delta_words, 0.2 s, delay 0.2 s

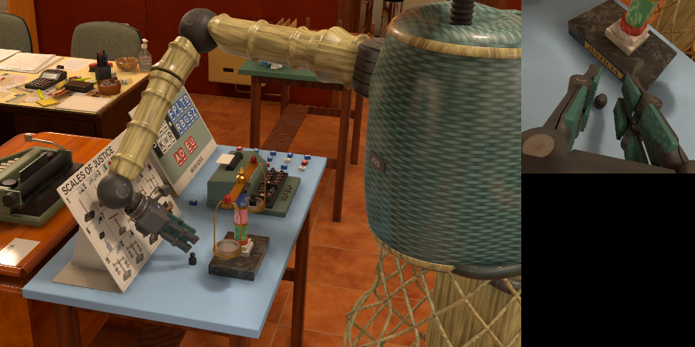R -167 918 1559, 71 67 21, 29 0 -96, 27. Base. Camera 997, 1 42 91, 100 -3 0

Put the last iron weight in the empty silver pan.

R right 13 down 30 away 4 tipaway 0
